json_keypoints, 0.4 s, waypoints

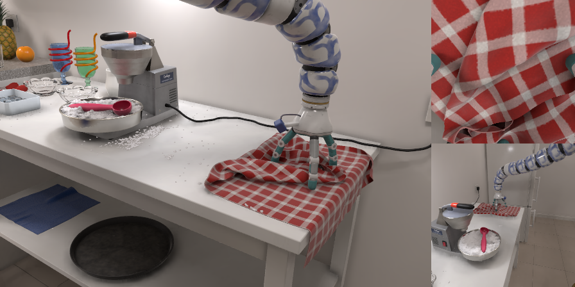R 698 -605 20, -1 0 -100, 86 51 -1, 142, tips 0 -81 147, 70 40 147, -70 41 146. Camera -137 -893 406, 78 51 -36, 56 -83 3
{"arm": {"points": [698.6, -605.7, 139.5, 627.7, -646.5, 20.1, 767.4, -564.3, 19.0], "thumb": [0.0, -80.7, 146.6], "index": [70.1, 40.5, 146.9], "middle": [-69.9, 40.7, 146.4]}}

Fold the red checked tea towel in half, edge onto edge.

{"arm": {"points": [697.9, -604.9, 133.4, 627.1, -645.7, 13.8, 766.8, -563.4, 13.0], "thumb": [0.0, -81.5, 146.0], "index": [70.6, 40.5, 147.0], "middle": [-70.6, 40.5, 146.8]}}
